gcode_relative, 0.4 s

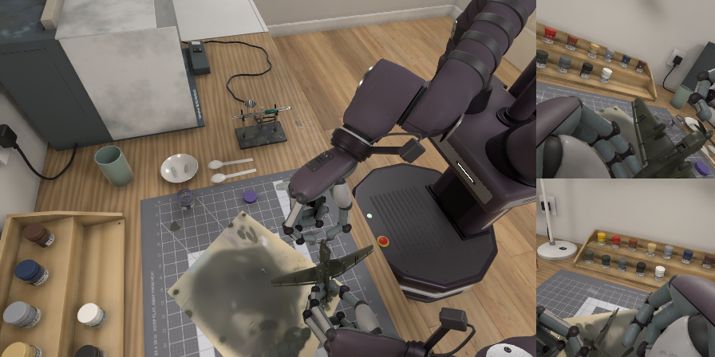R 680 272 176, 4 50 -87, 100 0 5, 5, tips 16 26 122, 16 58 123, 7 35 79, -9 32 70, -22 32 63. L 677 326 104, 0 -87 -50, -100 0 0, 5, tips 15 -32 141, 21 -52 141, 3 -51 141, -9 -32 70, -22 -32 63. Camera 827 453 634, -17 -57 -80, -97 26 2

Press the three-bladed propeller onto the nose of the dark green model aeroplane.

T1 G91 G1 X-0.1 Y-36.3 Z24.4 A0.0 B0.0 C0.0 S5.5
T2 G91 G1 X0.0 Y0.0 Z0.0 A0.0 B0.0 C0.0 S0.0
